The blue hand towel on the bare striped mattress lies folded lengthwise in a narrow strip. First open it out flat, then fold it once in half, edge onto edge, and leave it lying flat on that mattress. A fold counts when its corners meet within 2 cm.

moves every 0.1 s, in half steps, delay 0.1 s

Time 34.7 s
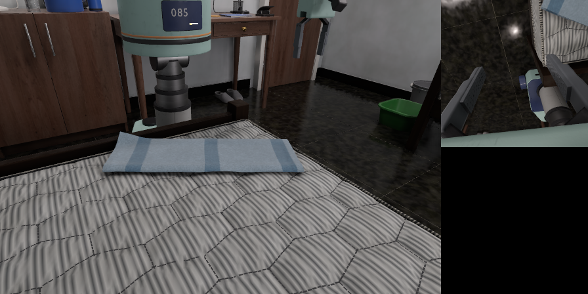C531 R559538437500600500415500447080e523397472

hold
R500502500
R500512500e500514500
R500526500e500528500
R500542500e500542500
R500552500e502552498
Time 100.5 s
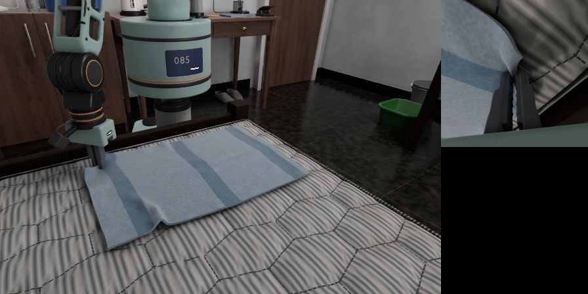C531 R433597378500600499402501522004e440456428

R504480501
R508462500
R510452498
R510454498
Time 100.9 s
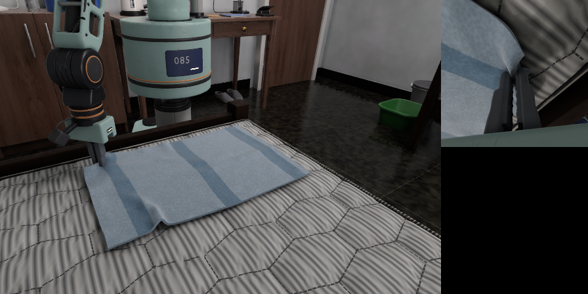C531 R433593378500600499402501522004e441452430

R506470499
hold
hold
hold
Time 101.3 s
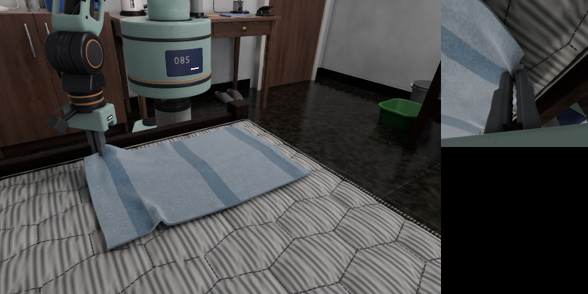C531 R435588378500600499402501522004e442449430

hold
R508482507500492500500
R518464515500484500500
R532440524500474500500
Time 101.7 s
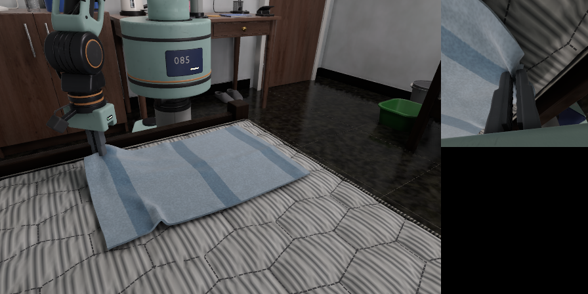C531 R435587379500600499402501520004e442446431

R544428531502466500500
R555424537502460500500
R564428541502458500500
R575438545500456500500
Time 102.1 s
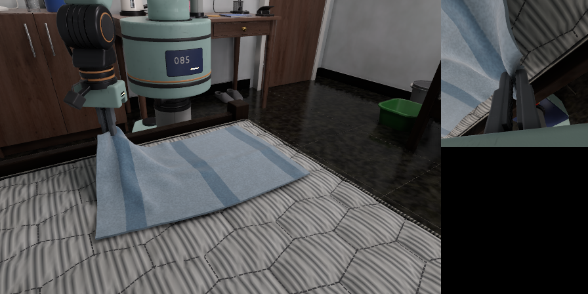C531 R442576383501600499400501502004e445436436

R582446547500456500500
R587454550500456500500
R592462553500458500500
R598470556502458500500
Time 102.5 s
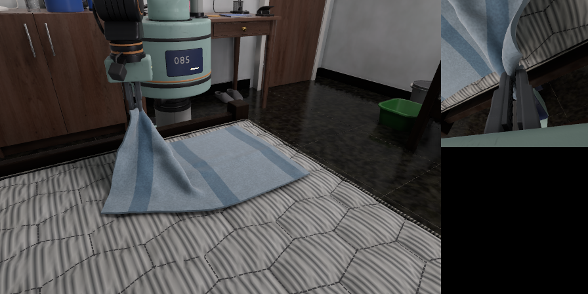C531 R456565392501600499403501474004e451425442

R601480558502458502500
R603490557500456502500
R601500558500456500500
R600508556500456500500
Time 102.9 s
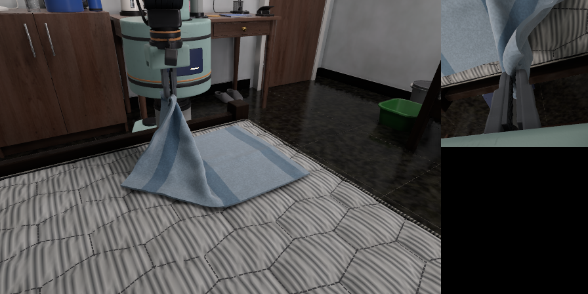C531 R477561403500600500415500447004e464418448

R596516556502456500500
R596528555500456500500
R591534551500458498500
R582542547500460498500
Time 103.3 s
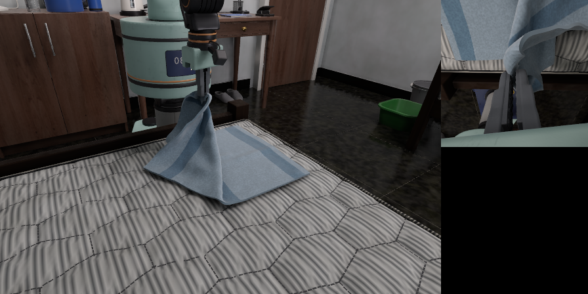C531 R495565413500600500433500425004e475420449

R571544542500462500500
R554538531500468500500
R540528522500476500500
R521516512
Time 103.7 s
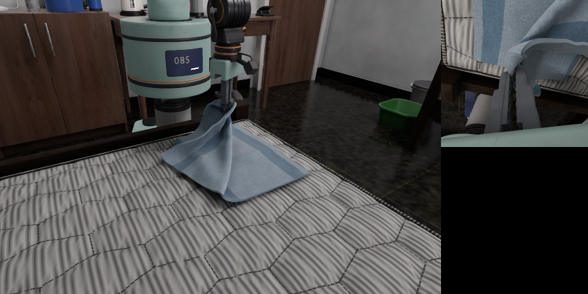C531 R506572420500600500450500413004e483424449

hold
hold
hold
R500498500500498500500
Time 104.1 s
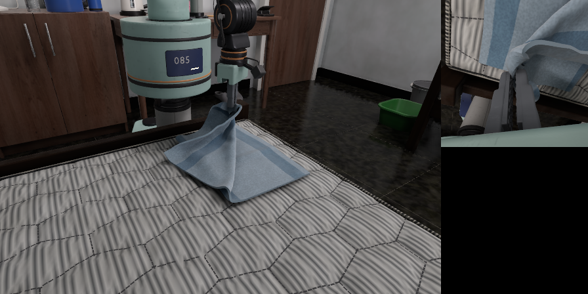C531 R509574421500600500455500411004e485426448

hold
hold
hold
hold
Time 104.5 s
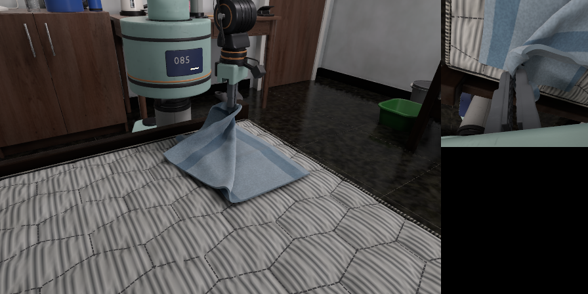C531 R509574421500600500455500411004e485426448

hold
hold
R500510502500494500500
R503524503500486500500
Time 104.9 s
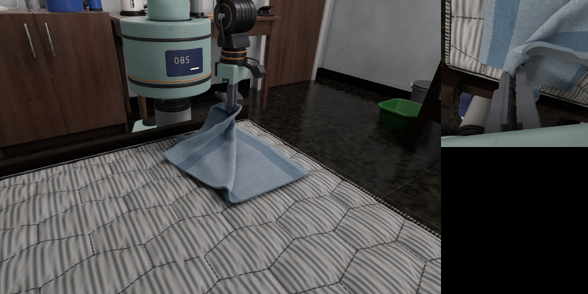C531 R509574421500600500455500411004e485426448

R503540503500476500500
R503548505500472500500
R503550505500476500500
R505548505500484500500
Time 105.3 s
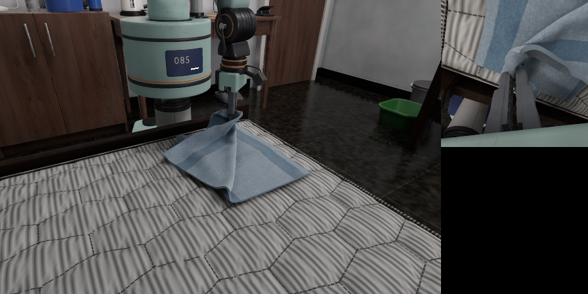C531 R509581422500600501468501405004e487433445

R505546503
R503546503500494500500
R502542502
R502536502
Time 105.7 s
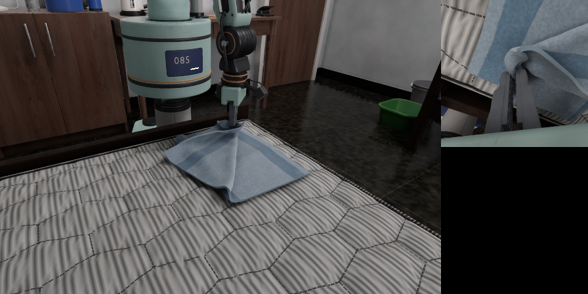C531 R510590423500600501474501403004e490440442

R502524502
hold
hold
hold
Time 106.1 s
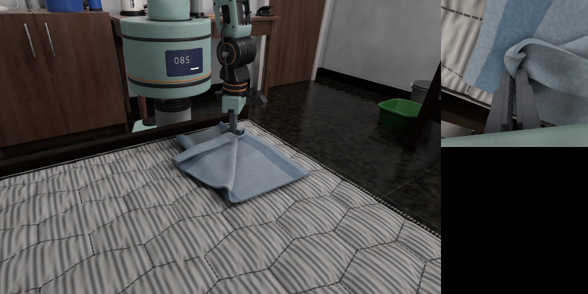C531 R511594423500600501474501403004e492443442

hold
hold
hold
R500502500500500500514
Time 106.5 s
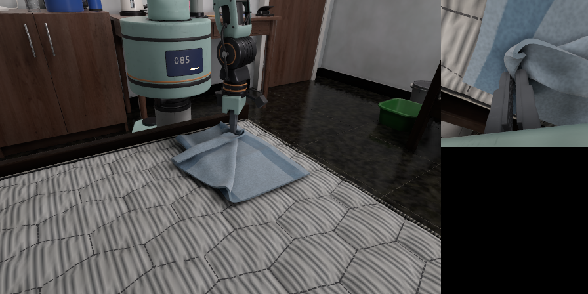C531 R511594423500600501474501403004e492443442

hold
hold
hold
hold
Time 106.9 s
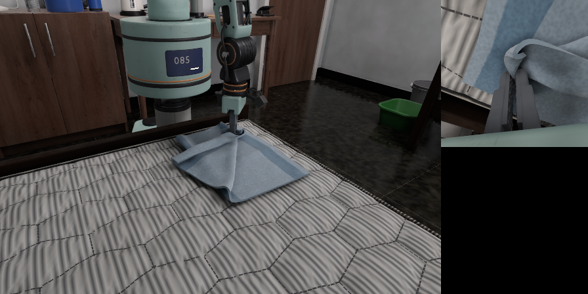C531 R511594423500600501474501403009e492443442

hold
R500500498498500500530
R500486498
R500470498500500500524
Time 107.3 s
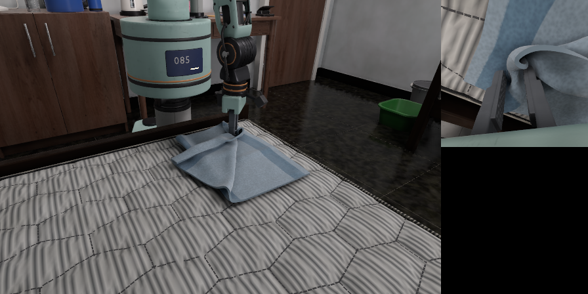C531 R511593423500600500475500403036e492441443

R497452495
R495430497500502500506
R490422492500508500500
R480430486500518500500
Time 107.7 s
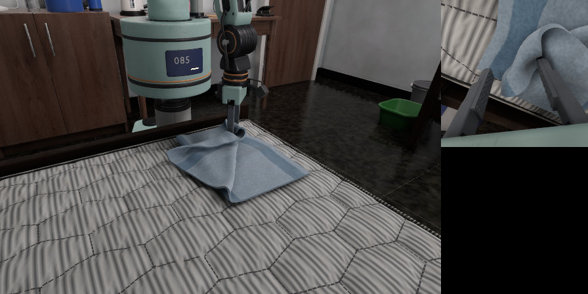C531 R511583423500600500474500403056e488432445

R471452480500530500500
R469472478500540500500
R466488477500544500500
R465494473500546500500
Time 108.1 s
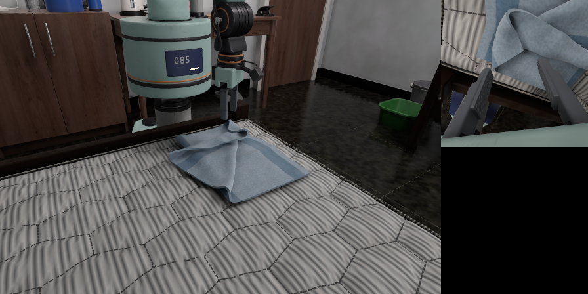C531 R506575419500600500456500410056e483427446

R463496471500544500500
R463496471500544500500
R461496472500544500500
R463496471500546500500
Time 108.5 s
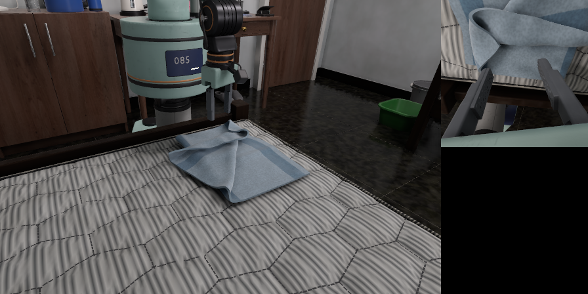C531 R499575414500600500432500426056e479427445

R462496469500546500500
R463498471500544500500
R463498473500544500500
R463496471500544500500
